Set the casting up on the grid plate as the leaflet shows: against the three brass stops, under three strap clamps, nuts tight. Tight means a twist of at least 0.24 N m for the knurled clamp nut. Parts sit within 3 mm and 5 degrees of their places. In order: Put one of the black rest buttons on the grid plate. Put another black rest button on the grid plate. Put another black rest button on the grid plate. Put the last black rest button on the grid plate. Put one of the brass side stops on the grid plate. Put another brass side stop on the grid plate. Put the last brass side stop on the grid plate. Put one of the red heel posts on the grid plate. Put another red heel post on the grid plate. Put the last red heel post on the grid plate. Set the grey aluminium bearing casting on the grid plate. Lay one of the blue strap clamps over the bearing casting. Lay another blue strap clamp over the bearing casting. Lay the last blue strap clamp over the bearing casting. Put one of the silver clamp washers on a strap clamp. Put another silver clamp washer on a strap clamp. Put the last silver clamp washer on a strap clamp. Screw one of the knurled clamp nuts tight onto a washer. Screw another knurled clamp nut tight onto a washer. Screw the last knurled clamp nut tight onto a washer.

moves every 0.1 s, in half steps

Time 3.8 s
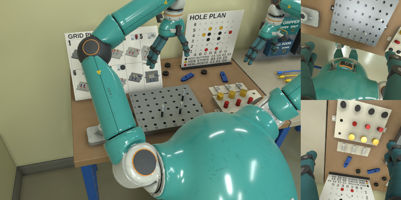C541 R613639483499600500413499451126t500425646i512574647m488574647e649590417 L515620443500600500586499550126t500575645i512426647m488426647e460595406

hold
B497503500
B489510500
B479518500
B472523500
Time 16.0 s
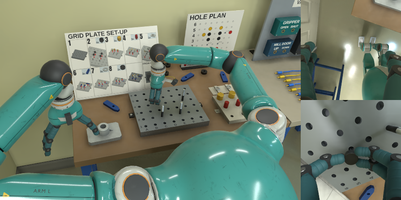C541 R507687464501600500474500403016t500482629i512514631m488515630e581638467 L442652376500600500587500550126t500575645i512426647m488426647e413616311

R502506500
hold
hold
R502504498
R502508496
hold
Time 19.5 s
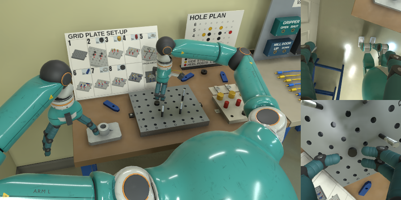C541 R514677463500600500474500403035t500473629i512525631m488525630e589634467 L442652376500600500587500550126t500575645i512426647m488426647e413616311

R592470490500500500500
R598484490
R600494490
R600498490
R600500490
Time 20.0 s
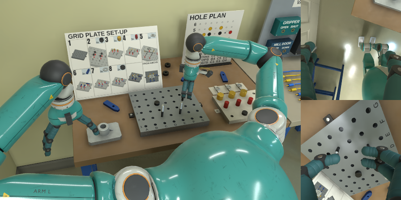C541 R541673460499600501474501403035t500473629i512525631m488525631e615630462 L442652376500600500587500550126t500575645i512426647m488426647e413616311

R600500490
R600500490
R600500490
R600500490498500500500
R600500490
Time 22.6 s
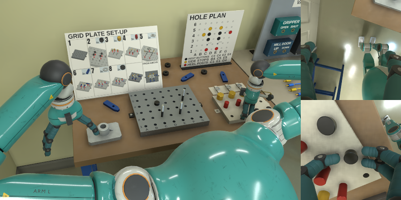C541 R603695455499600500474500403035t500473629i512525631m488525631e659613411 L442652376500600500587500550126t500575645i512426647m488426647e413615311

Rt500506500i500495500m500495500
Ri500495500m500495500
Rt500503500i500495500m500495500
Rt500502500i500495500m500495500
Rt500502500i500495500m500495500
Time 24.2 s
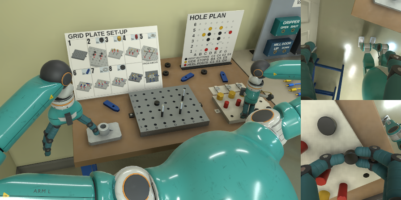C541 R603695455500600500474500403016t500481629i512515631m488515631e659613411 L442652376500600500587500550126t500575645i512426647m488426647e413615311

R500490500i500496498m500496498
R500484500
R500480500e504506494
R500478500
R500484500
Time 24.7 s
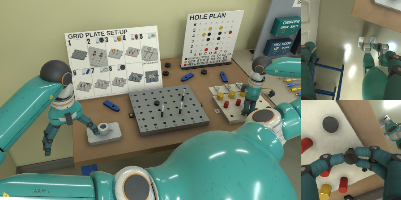C541 R603691455500600500474500403016t500481629i512515631m488515631e660614409 L442652376500600500587500550126t500575645i512426647m488426647e413616311

hold
hold
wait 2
R498478500
R494454500
R486432502500502500500
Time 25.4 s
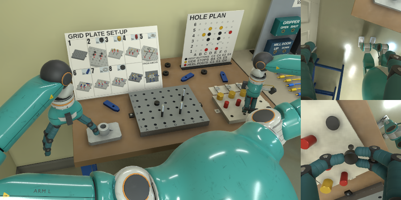C541 R602685455500600500474500403016t500481629i512515631m488515631e660614408 L442652376500600500587500550126t500575645i512426647m488426647e413616311

R472418501
R450418501500506500500e489514550
R430428501498510500500i500496498m500495498e476520580
R412448500498510500500t500504499e460524605
R400468500500512500500
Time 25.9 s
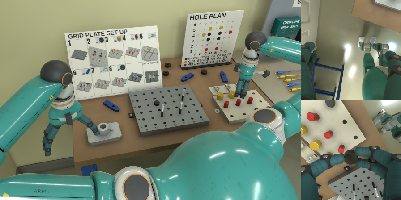C541 R587666455500600500468500405016t500481629i512514631m488515631e655618424 L442652376500600500587500550126t500575645i512426647m488426647e413616311

R394484502500512500500t500504498
R394496500500512500500
R392500500500514500500
R392500500500514500500
R392500500500514500500
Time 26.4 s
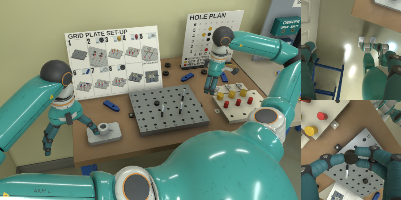C541 R558663455500600500456500410016t500482629i512514631m488515631e630626454 L442652376500600500587500550126t500575645i512426647m488426647e413615311

R392500500500512500500e393508556
R392502500500512500500e395488538
R394504500502514502500e397484526
R396510500502514502500e404488518
R398524500500512502500e408488510
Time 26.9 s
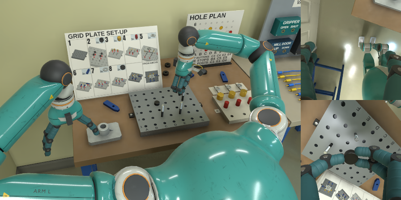C541 R528664454501600500445500416016t500482629i512514631m488515631e600625464 L442652376500600500587500550126t500575645i512426647m488426647e413616311

R408544500500510502500
R424564500502508502500
R448576499502506502500
R470582499500504500500
R488566502
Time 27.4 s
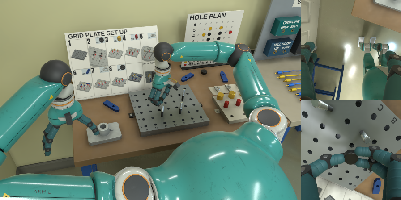C541 R510682454501600500439500421016t500482629i512514631m488515631e584631466 L442652376500600500587500550126t500575645i512426647m488426647e413616311

R498544500500500502500
R502520500
R500506500
hold
hold
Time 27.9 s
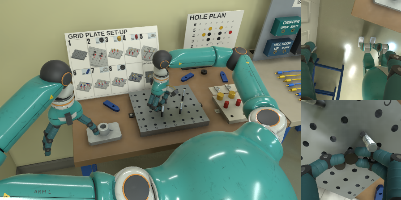C541 R509688454500600500439500421016t500482629i512514631m488515631e584634467 L442652376500600500587500550126t500575645i512426647m488426647e413616311

R502504498t500504499m500495497
R502508498
hold
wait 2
R500500500
R500502502
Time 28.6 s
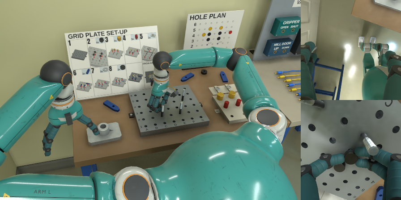C541 R510689454500600500439500421016t500481630i512514631m488515631e584635467 L442652376500600500587500550126t500575645i512426647m488426647e413616311

R500506502
R500508500
R500506500
hold
hold
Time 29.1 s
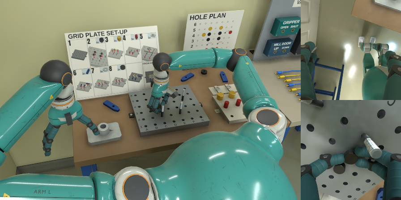C541 R510690454500600500439500421016t500481630i512514631m488515631e584635467 L442652376500600500587500550126t500575645i512426647m488426647e413616311

R500500500
hold
R500506500
R500512500
R500512500
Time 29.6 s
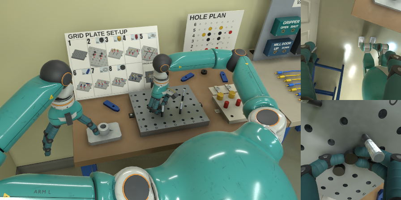C541 R510692454500600500439500421016t500481630i512514631m488515631e584636467 L442652376500600500587500550126t500575645i512426647m488426647e413616311

R500508500
hold
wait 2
Rt500502499i500498499m500497498
R500500500500502500500t500501500i500499500m500499500
Rt500498500i500502500m500502500
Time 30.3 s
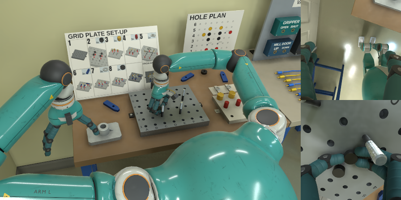C541 R510693454500600500439500421016t500481630i512514631m488515631e584636467 L442652376500600500587500550126t500575645i512426647m488426647e413616311

Rt500497500i500503500m500503500
Rt500496500i500505500m500505500
R500496500t500492500i500509500m500509500
R500480500t500494500i500509500m500508500
R500460500500498500500t500497500
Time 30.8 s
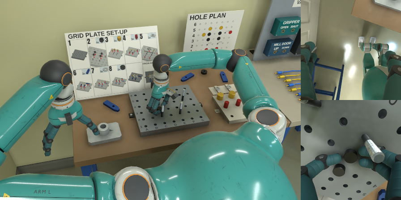C541 R510691454500600500439500421032t500474630i512522631m488523631e584636467 L442652376500600500587500550126t500575645i512426647m488426647e413616311

R506436500
R516418500
R534414501500498500500
R554420503500496500500
R576438504500494500500
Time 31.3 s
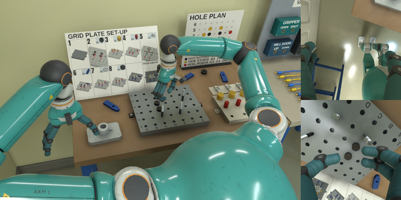C541 R517670454500600500441500420035t500473630i512526631m488525631e591626466 L442652376500600500587500550126t500575645i512426647m488426647e413616311

R590458504500494500500e588478486
R598476504498494498500e594482480
R602488504498492498500
R602496504500492498500
R602500502500494498500
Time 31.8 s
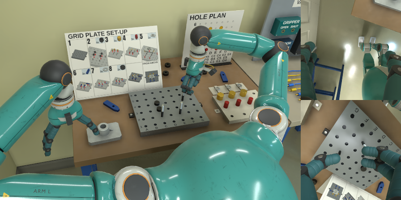C541 R544664456500600500446500416035t500473630i512526631m488525631e617623459 L442652376500600500587500550126t500575645i512426647m488426647e413616311

R602500502498494500500
R602500504498492500500
R604500504500492498500
R602500504500494498500
R602500504498494500500
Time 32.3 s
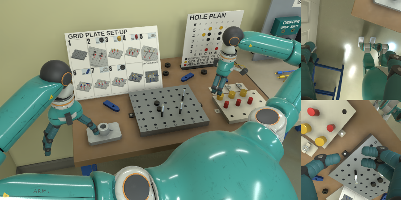C541 R572664457500600500452500412035t500473630i512526631m488525631e644621441 L442652376500600500587500550126t500575645i512426647m488426647e413616311

R602500504498492500500
R604502502500492498500
R602504502500494498500e550496407
R600514504500494500500
R596526504500492500500
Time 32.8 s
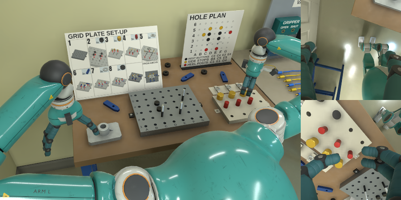C541 R600665458499600500458500409035t500473630i512526631m488525631e660619414 L442652376500600500587500550126t500575645i512426647m488426647e413616311

R588546504500494498500
R572564502500496498500
R550574501500496498500e511504462
R528574501e506506482
R512560500
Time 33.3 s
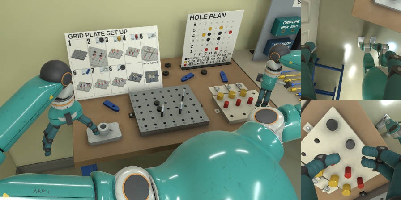C541 R617683459500600500462500408035t500473630i512526631m488525631e664619400 L442652376500600500587500550126t500575645i512426647m488426647e413616311

R504540500
R500518500
hold
R500500500
hold
R500504500
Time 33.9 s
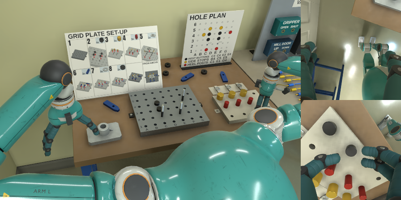C541 R618688459500600500462500408035t500473630i512526631m488525631e664618401 L442652376500600500587500550126t500575645i512426647m488426647e413616311

R498520502
R496534502
R498534500
R500526500
R498514500
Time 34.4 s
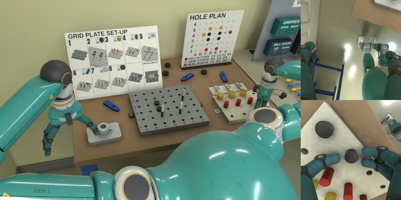C541 R617695459500600500462500408035t500473630i512526631m488525631e663618403 L442652376500600500587500550126t500575645i512426647m488426647e413616311

hold
hold
Rm500501500
Rt500506500i500496500m500496500
Ri500495500m500495500
Ri500495500
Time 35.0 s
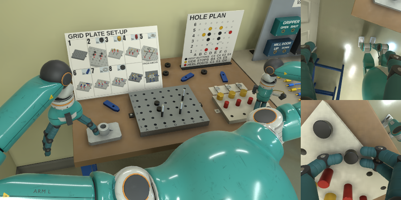C541 R617695459500600500462500408027t500478630i512522631m488522631e663618403 L442652376500600500587500550126t500575645i512426647m488426647e413616311

Ri500495500m500495500
Rt500502500i500495500m500495500
R500500502i500495500m500495500
Rt500503500i500495500m500495500
R500500500t500503500i500495500m500495500
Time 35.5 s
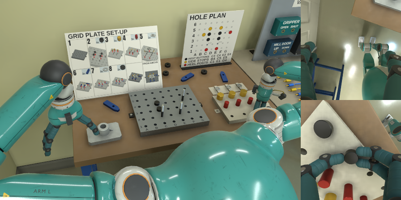C541 R617695460500600500462500408018t500481630i512516631m488515631e663618403 L442652376500600500587500550126t500575645i512426647m488426647e413616311

Rt500499500i500499500m500495500
Rt500500499i500499499m500499499
Rt500503498i500498498m500498498
R502498500
R500496500m500499499
R500490500t500504499i500497499m500497499
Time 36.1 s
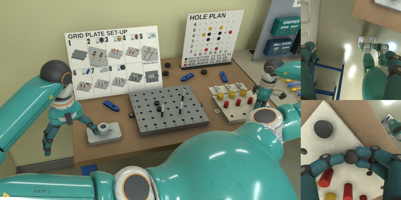C541 R617695459500600500462500408017t500481629i512515630m488514630e663618403 L442652376500600500587500550126t500575645i512426647m488426647e413616311

R500484500
R500478500e504506492
R500476500
hold
R500496500
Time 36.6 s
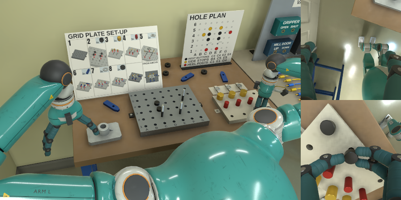C541 R617690459500600500462500408016t500482629i512515631m488514631e664619401 L442652376500600500587500550126t500575645i512426647m488426647e413616311

Ri500496498
hold
R500496500m500496498
R498480500
R494462500
R482442504
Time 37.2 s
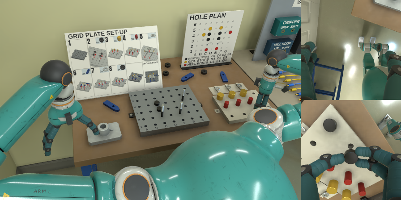C541 R616684459500600500461500408016t500482629i512515631m488514631e664618401 L442652376500600500587500550126t500575645i512426647m488426647e413616311

R468428505e497504524
R446430507t500504498e493506546
R426442508e483504568
R412462512500500500500e472502583
R406478512e464506591
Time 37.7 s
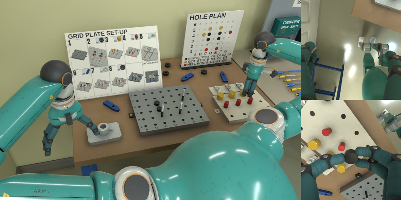C541 R598669462500600500462500408016t500482629i512515631m488514631e660619416 L442652376500600500587500550126t500575645i512426647m488426647e413616311

R402490512
R402496512
R400500512
R400500512
R400500512
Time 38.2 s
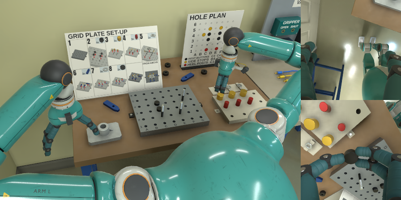C541 R570668464500600500462500408016t500482629i512515631m488514631e644622442 L442652376500600500587500550126t500575645i512426647m488426647e413616311

R400500512e418506572
R402502512e413506564
R402502512e411508556
R402508512
R404514512
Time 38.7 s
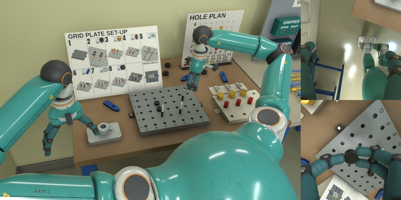C541 R543669467500600499461499408016t500482629i512515631m488514631e619625459 L442652376500600500587500550126t500575645i512426647m488426647e413616311

R410532510502500500500
R420548508
R442562507
R466566505
R484554502
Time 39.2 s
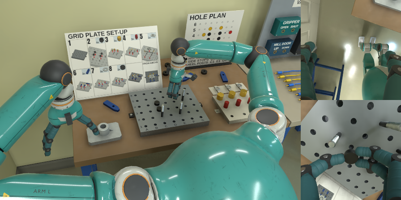C541 R526684469501600500461500408016t500482629i512515631m488514631e602632466 L442652376500600500587500550126t500575645i512426647m488426647e413616311

R496538500
R500518500
hold
hold
R500504500
R500508500
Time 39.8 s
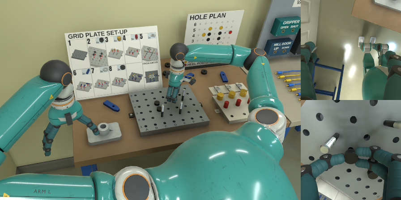C541 R526688469500600500461500408016t500482629i512515631m488514631e601634466 L442652376500600500587500550126t500575645i512426647m488426647e413616311

R500512500
R500512500
hold
hold
Ri500495498m500495497
